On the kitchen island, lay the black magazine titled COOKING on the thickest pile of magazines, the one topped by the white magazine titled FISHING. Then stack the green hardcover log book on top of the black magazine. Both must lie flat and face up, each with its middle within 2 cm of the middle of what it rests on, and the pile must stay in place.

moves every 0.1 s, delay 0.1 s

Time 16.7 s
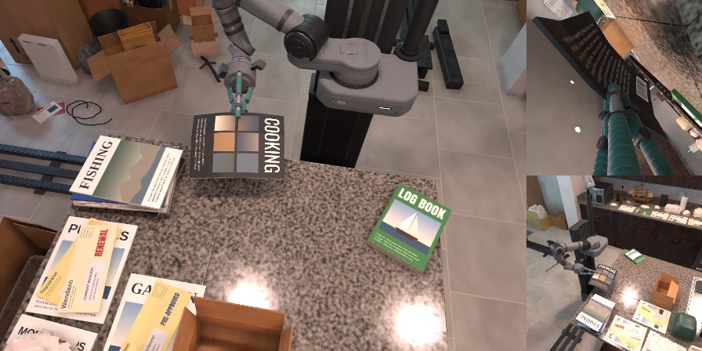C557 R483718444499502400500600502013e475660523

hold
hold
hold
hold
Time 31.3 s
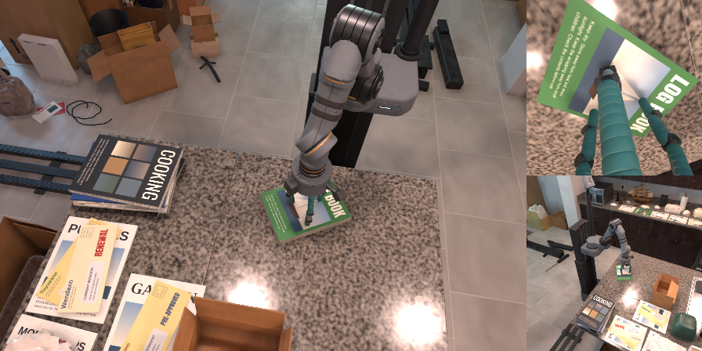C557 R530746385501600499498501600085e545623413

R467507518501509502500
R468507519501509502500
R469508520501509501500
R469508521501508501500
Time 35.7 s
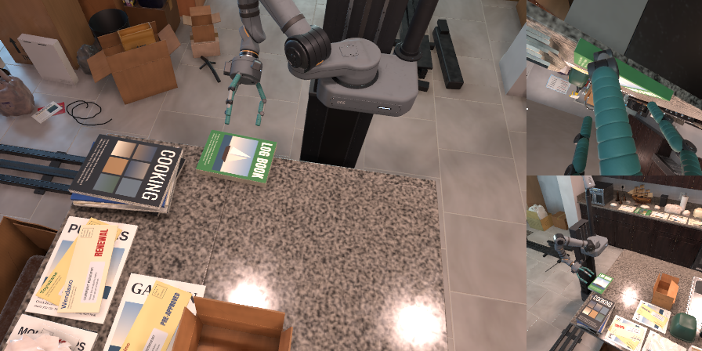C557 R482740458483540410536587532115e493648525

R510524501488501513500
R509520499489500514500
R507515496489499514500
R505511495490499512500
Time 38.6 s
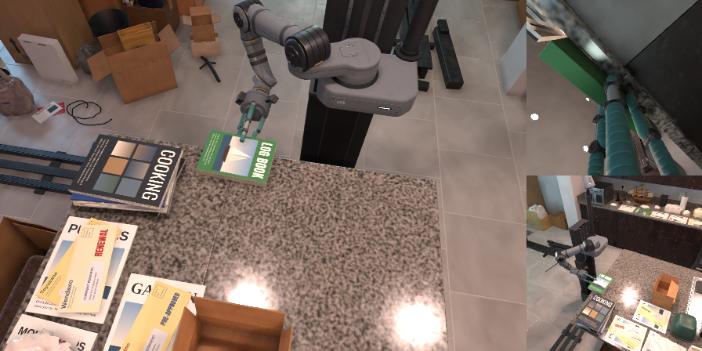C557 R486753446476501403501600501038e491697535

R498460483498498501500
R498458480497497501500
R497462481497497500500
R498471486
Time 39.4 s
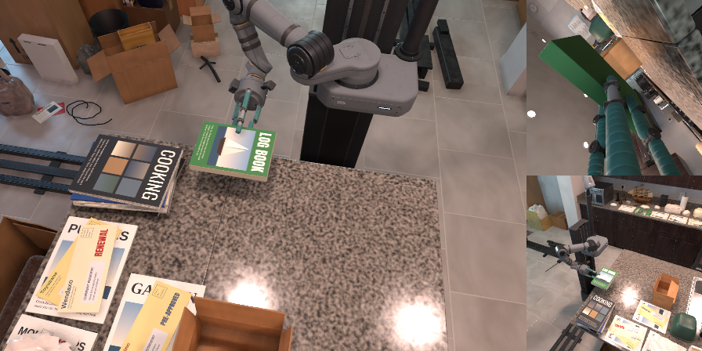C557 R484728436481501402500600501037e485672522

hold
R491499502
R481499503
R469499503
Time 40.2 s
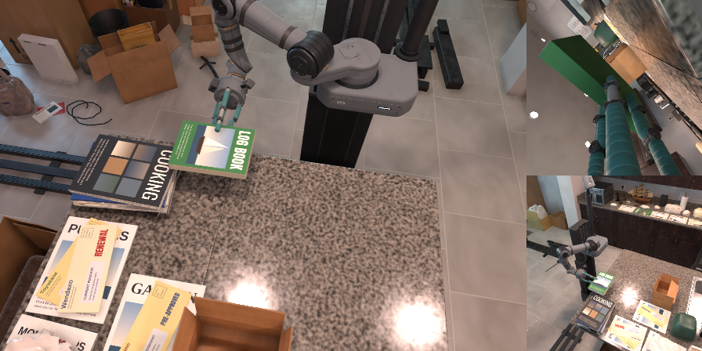C557 R466729437482501402501600501037e477669512

R445501506
R445499507
R444497507
R444498508499503500500
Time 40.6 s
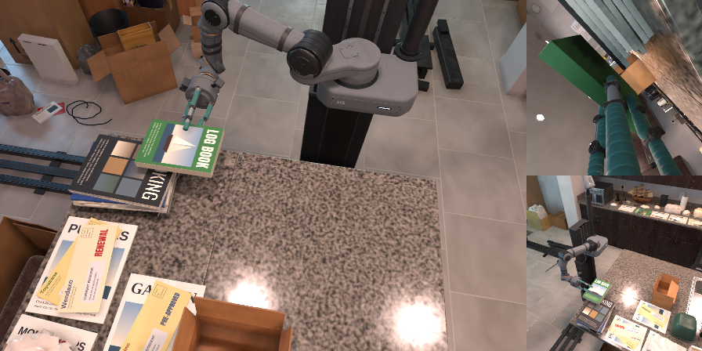C557 R443729439482500402500600500037e471672504

R444498508
R447498508
R453500507
R467506505
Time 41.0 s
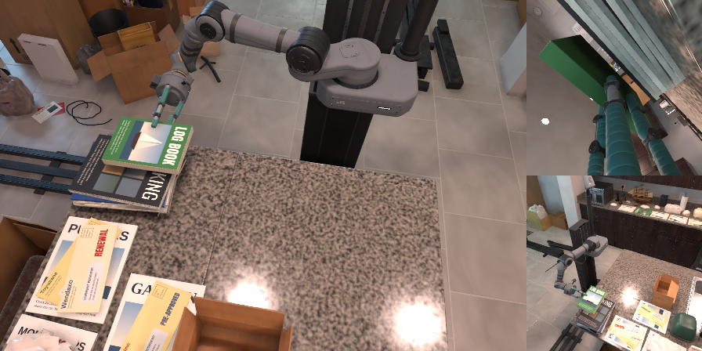C557 R419729441482500402501600500037e466681502

R481512503
R491514502499503501500
R496511503
R499505502
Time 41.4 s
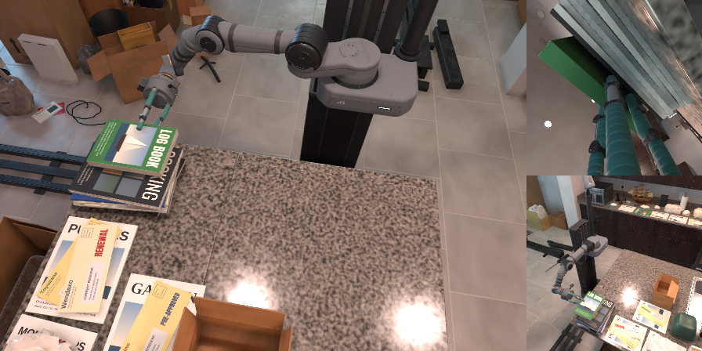C557 R410733442480500402501600500037e465692502

R500501501
hold
hold
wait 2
R500498501498500500500
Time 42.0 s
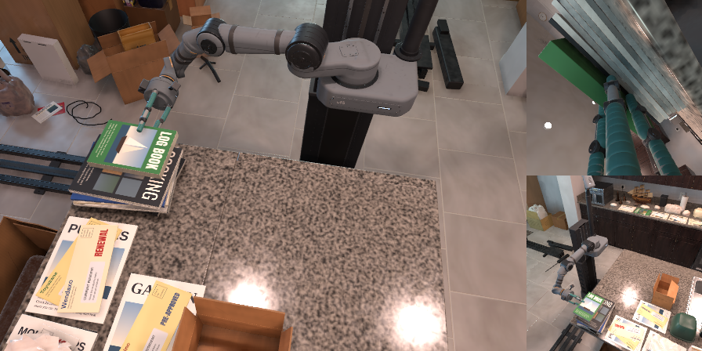C557 R409736443479501402500600501037e465694502

hold
hold
hold
R500499500500500500535
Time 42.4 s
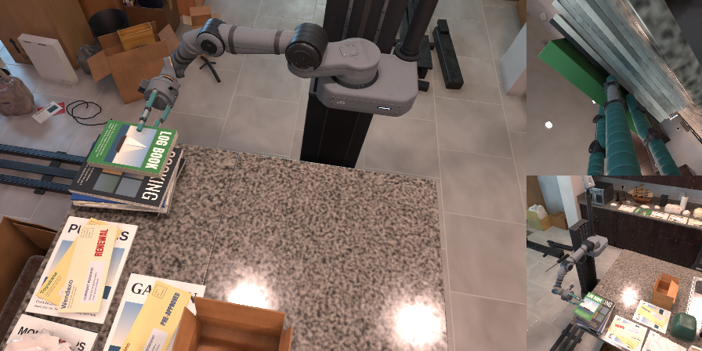C557 R409735443479500402501600500037e465694502

hold
R501499500
hold
hold
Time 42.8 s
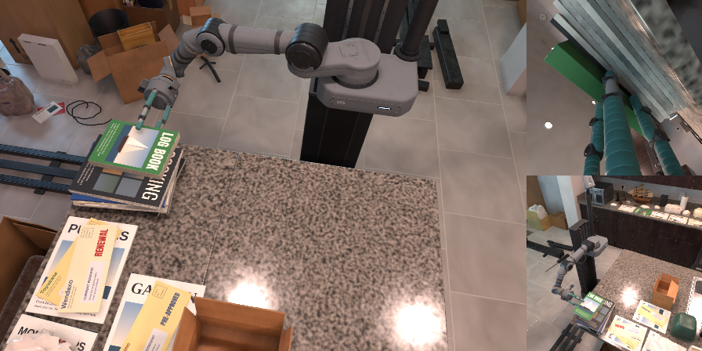C557 R409735443479500402501600500057e465694502

hold
hold
hold
R501501505
R503501513
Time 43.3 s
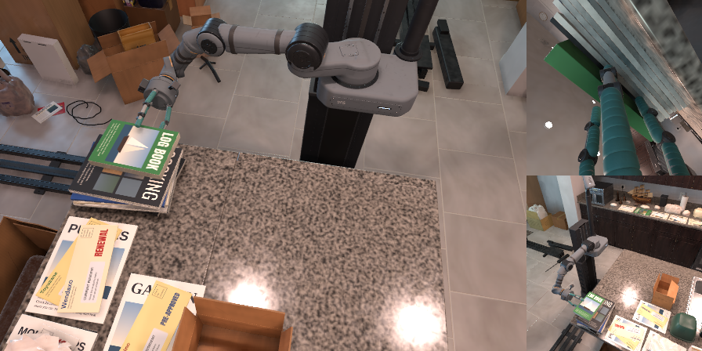C557 R409735443479500402501600500072e465694502

R505498521
R506493526
R504487521
R501482510
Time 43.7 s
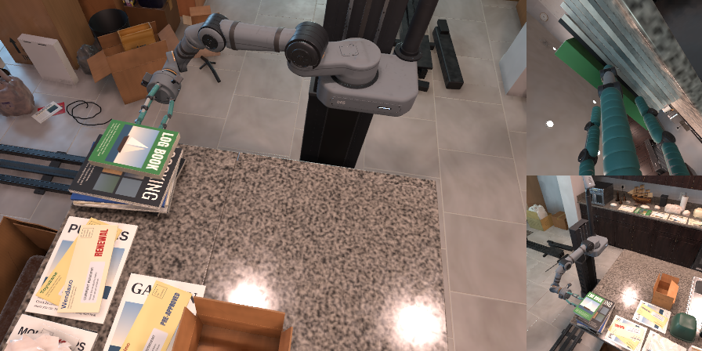C557 R411734451479500402501600500073e466693508

R499484498
R497492489
R496498485
R496500481
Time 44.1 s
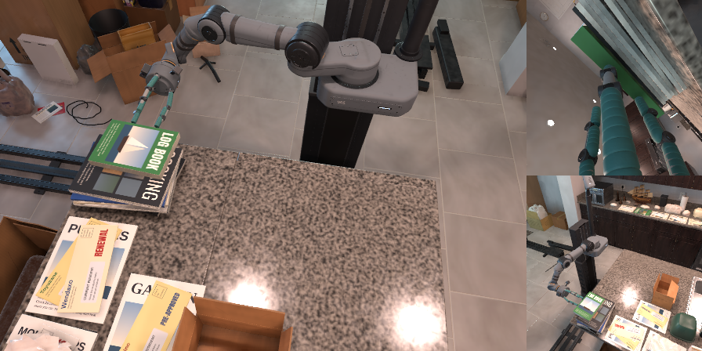C557 R411728452479500402501600500073e466687508

R497501479
R497501478
R496501479
R496501480
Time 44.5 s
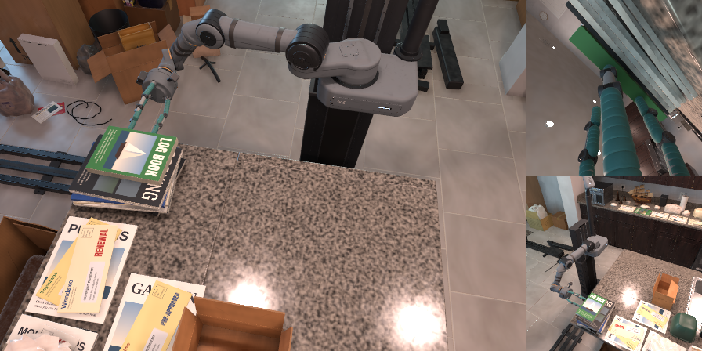C557 R409728443479500402501600500073e465687502

R497501481
R498501483
R498500489
R499500495
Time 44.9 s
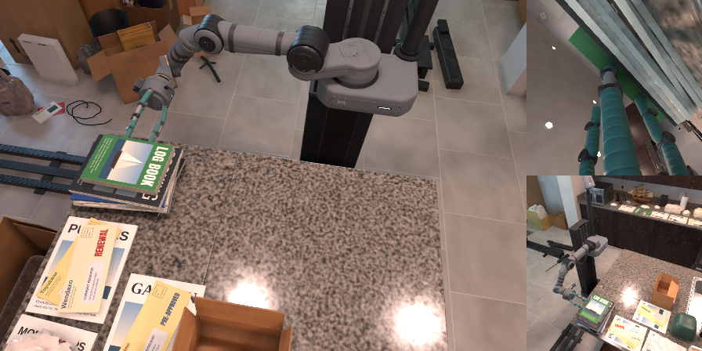C557 R408729436479500402501600500073e464687496

hold
hold
hold
hold
hold
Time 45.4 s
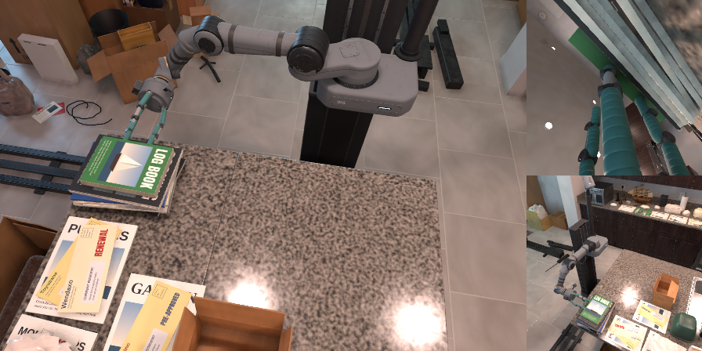C557 R408729434479500402501600500073e464687495

R499501500
hold
hold
R500500499
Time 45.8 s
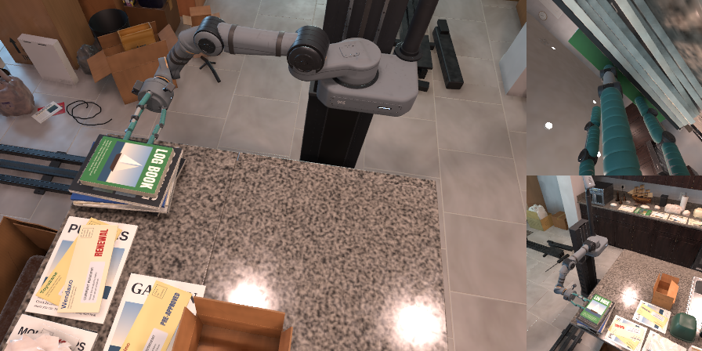C557 R408729434479500402501600500073e464688495

R501500501500500501540
R502498508500500501540
R504496517500501500540e500492514
R511489526500500500540
R518482531500499500540
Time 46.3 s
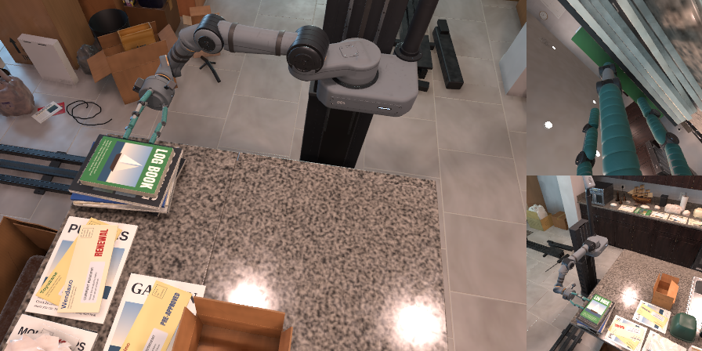C557 R408728438478500402500600500085e464686498

R520478531500500500535
R520477527
R517482521
R512487515
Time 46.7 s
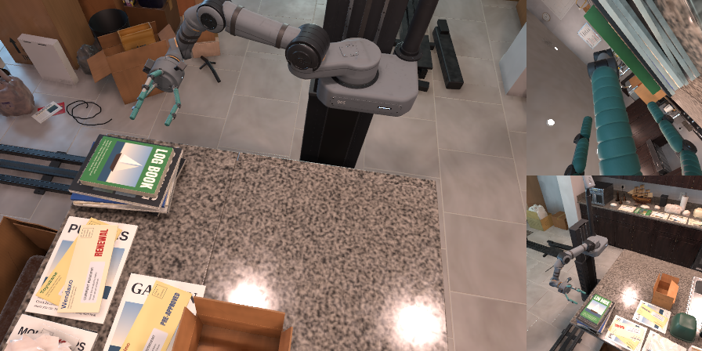C557 R416719451477501403500600500120e468674507

R506493508
hold
hold
hold
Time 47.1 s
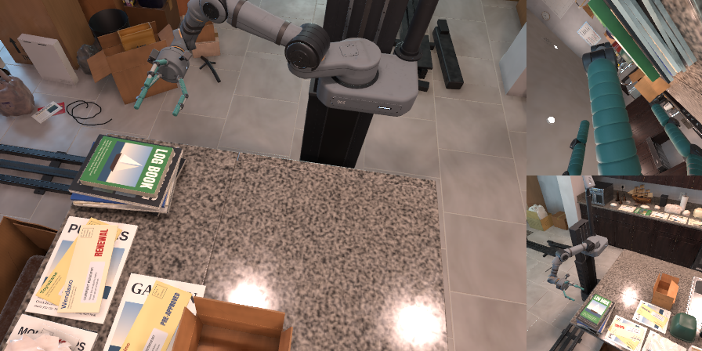C557 R420716455478500403500600500128e470670510

hold
hold
hold
hold
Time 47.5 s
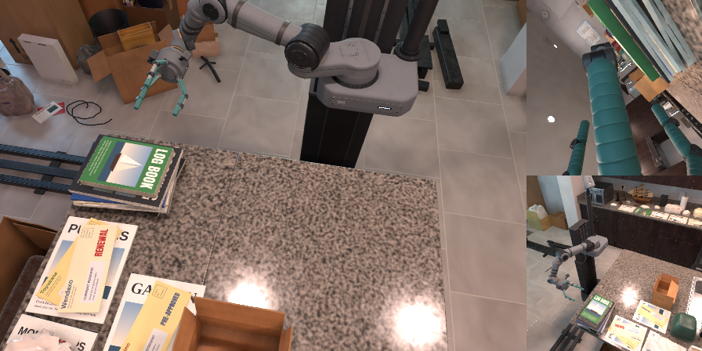C557 R420716455478500402500600500128e470671510

hold
hold
hold
hold
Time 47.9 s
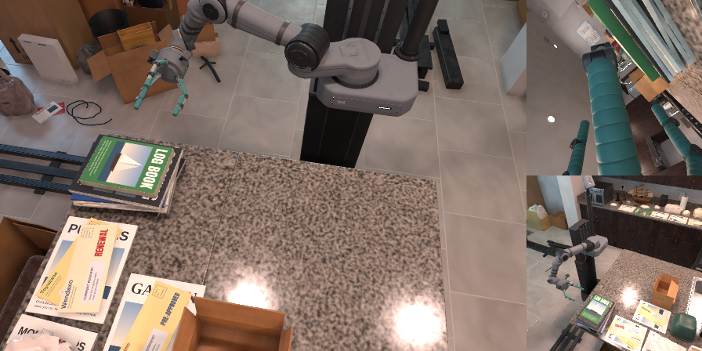C557 R420716455478500402500600500128e470671510

done
